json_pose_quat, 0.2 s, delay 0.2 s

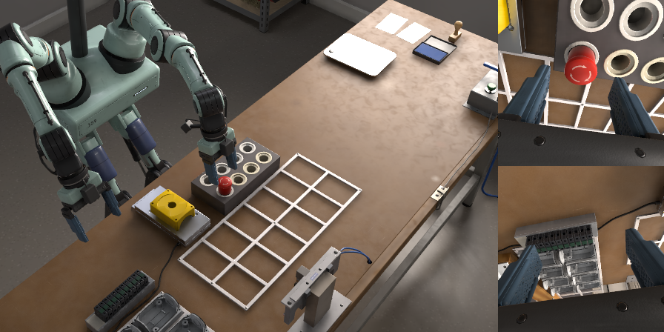R 463 -441 927, 41 1 -91, -1 100 1, 93. L 545 -84 879, 21 0 -98, 0 100 0, 66. Camera 1344 -993 2140, -43 55 -71, 77 64 2
{"right": {"position": [0.463, -0.441, 0.927], "rotation": [0.210, -0.003, 0.978, 0.005], "gripper": 0.093}, "left": {"position": [0.545, -0.084, 0.879], "rotation": [0.104, 0.000, 0.995, 0.000], "gripper": 0.066}}

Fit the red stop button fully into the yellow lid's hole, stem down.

{"right": {"rotation": [0.211, -0.003, 0.978, 0.004]}, "left": {"position": [0.547, -0.084, 0.865], "rotation": [0.104, 0.001, 0.995, 0.001], "gripper": 0.060}}
